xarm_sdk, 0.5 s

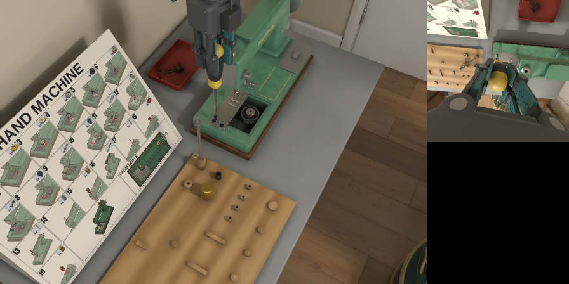R 909 25 245, -1 1 -100, -42 -91 0, 27. Base. Camera 727 605 840, 17 -54 -82, -96 -29 -1
arm.set_servo_cartesian([909.2, 25.0, 245.3, -179.8, 0.5, -24.8])
arm.set_gripper_position(208)
base.move(0.0, 0.0, 0.0)

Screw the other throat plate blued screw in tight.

arm.set_servo_cartesian([910.8, 27.3, 246.4, -179.8, 0.2, 36.2])
arm.set_gripper_position(0)
base.move(-0.1, 0.0, 0.0)
